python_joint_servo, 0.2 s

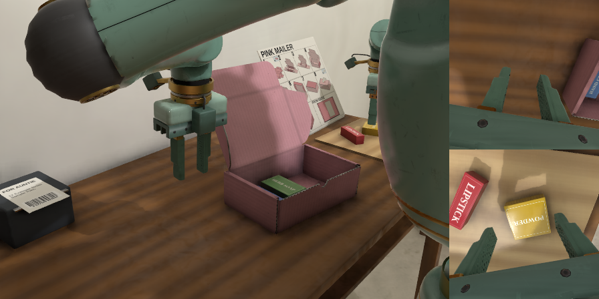R joints 55 30 -53 55 85 -98 10, 556 -322 59, 0 1 -100, 59 -81 0, 76. L joints 31 70 -49 126 92 -101 92, 335 326 135, 4 2 -100, 17 -99 -1, 36. Torso joints 390. Base. Camera -317 619 463, 81 -44 -38, -48 -88 0
right.servo_j([0.962, 0.531, -0.923, 0.966, 1.484, -1.711, 0.177])
right.gripper.move(0.076)
left.servo_j([0.549, 1.215, -0.862, 2.207, 1.600, -1.763, 1.601])
left.gripper.move(0.036)
torso.move(0.390)
base.move(0.000, 0.000, 0.000)

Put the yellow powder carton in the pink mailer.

right.servo_j([0.958, 0.516, -0.924, 0.927, 1.463, -1.677, 0.146])
